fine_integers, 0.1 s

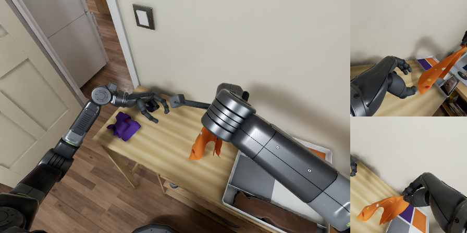R 526 -62 1174, 20 3 -98, 97 16 20, 0, tips 15 40 125, 24 50 126, 7 47 126, -10 43 56, -22 41 51. L 520 153 1030, -19 -84 -50, -97 22 0, 42, tips 15 -18 124, 24 -75 125, 6 -75 125, -10 -40 66, -21 -39 60. Base. Camera 182 -123 1613, 50 31 -81, 47 -88 -5
52634,-6215,117360,19425,22848,2322,0,1525,4029,12493,2446,5041,12579,709,4693,12575,-991,4308,5589,-2208,4146,5109,52039,15343,103024,13698,-17229,7921,4214,1497,-1827,12449,2393,-7536,12532,628,-7546,12499,-990,-4009,6589,-2117,-3914,5992,0,0,0

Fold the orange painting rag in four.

52613,-6212,117332,19419,22857,2316,0,1628,5477,11949,2222,4371,12372,564,4042,12222,-1001,4331,5574,-2138,4073,5190,52041,15361,103022,13699,-17226,7919,4211,1495,-1752,12467,2358,-7570,12571,634,-7579,12496,-994,-4000,6588,-2089,-3919,5996,4,4,-2
